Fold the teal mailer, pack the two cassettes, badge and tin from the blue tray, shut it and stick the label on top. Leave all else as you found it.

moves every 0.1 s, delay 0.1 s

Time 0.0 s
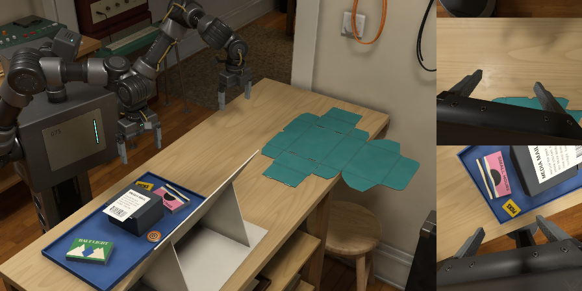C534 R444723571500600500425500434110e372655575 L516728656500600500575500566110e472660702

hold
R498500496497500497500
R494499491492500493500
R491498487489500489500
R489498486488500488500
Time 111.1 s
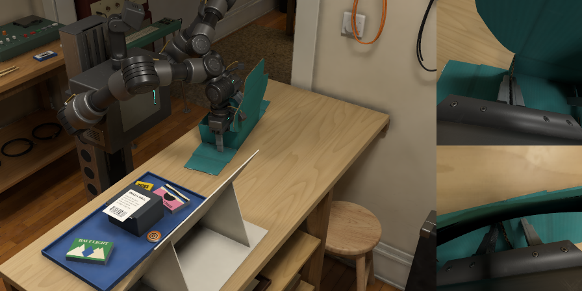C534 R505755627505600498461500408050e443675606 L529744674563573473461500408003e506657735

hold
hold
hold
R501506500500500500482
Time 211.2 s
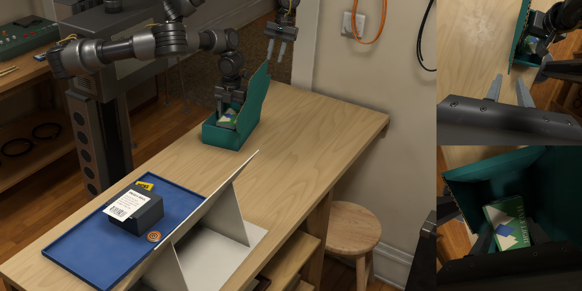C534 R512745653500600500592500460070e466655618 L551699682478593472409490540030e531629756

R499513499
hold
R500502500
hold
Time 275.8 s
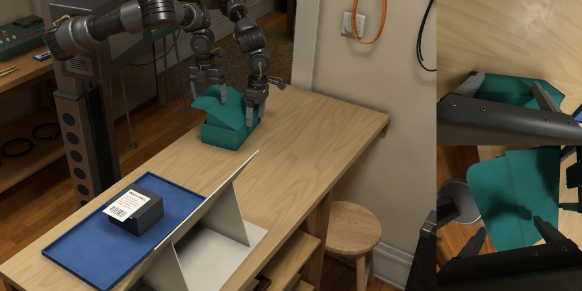C534 R494725655509599495589490456101e459627613 L533743649495598481456481412100e512654716

R504505498498500496500
R504505499497500494500
R505504498497500493500
R507502497498500494500
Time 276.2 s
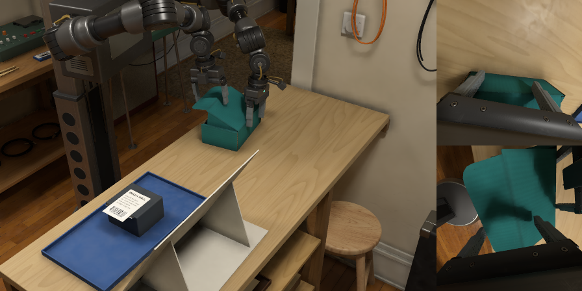C534 R496726655515598492589483457101e460627614 L534743649495598481456481412100e512654716

R508502497498501495500
R509502496498501495500
R509502496497500494500
R510502496497500494500
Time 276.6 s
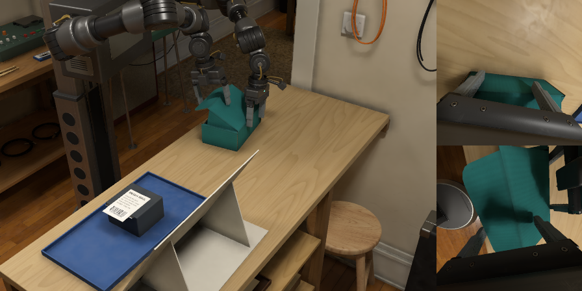C534 R499727653521597489587476458101e460628615 L534743649495598481456481412100e512654716

R510502497498500495500
R507501498499500496500
R504500499
hold
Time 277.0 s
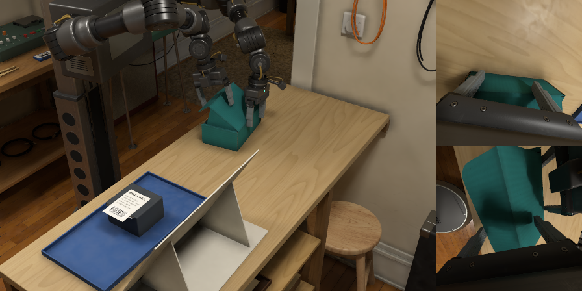C534 R501728652526596487586471458101e461628615 L534743649495598481456481412100e512654716

hold
hold
R505501499499501498500
R508502497
R510503496
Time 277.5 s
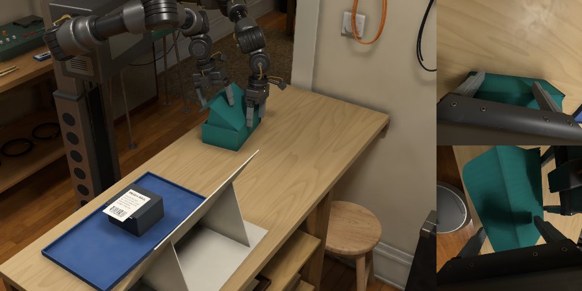C534 R502728652526595486586470458101e461629616 L534743649495598481456481412100e512654716

R510503496
R510503496e500501501
R509503496
R508502496
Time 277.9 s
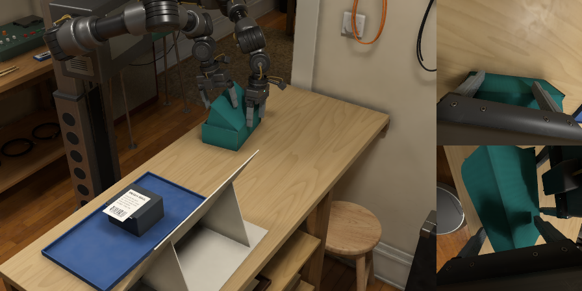C534 R505729650527595486586470458101e461630616 L534743649495598481456481412100e512654716

R507502496500500499500
R506502497
R503501498
hold
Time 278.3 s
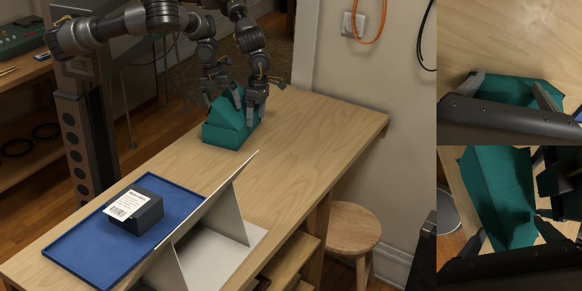C534 R508730649527595486586470458101e462631615 L534743649495598481456481412100e512654716

hold
R495496502500500500500
R490493504500500501500
R488490505501500502500 L499500500500500500500
